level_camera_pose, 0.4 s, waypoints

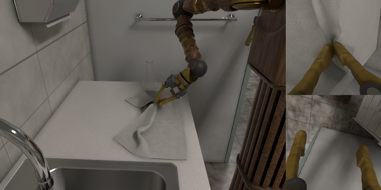R 559 281 1043, 0 100 -1, -100 0 6, 100. L 63 454 791, -66 74 12, -74 -67 5, 1. Camera 538, 0 47 88, 100 1 0
R640570511500600499400500506100 L516613448434574512426433505001

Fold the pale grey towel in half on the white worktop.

L526618448434574512426433505000
